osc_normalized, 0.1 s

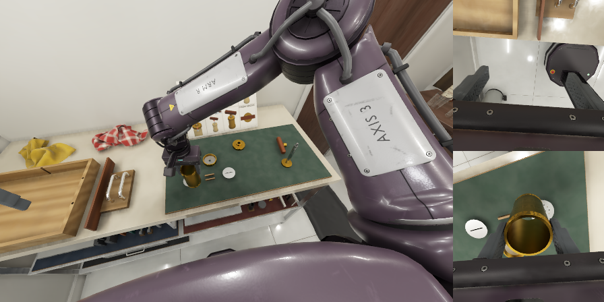R 446 61 151, 2 -4 -100, 19 98 -4, 59. L 341 473 292, 0 0 -100, 0 -100 0, 110. Base. Head -12 51. Camera 129 -12 633, 61 -13 -78, -21 -98 0

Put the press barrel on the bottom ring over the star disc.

[0.055, -0.033, 0.025, -0.027, 0.008, 0.314, 0.12, 0.000, 0.000, 0.000, 0.000, 0.000, 0.000, -1.00, 0.000, 0.000, 0.000, 0.000, 0.000]
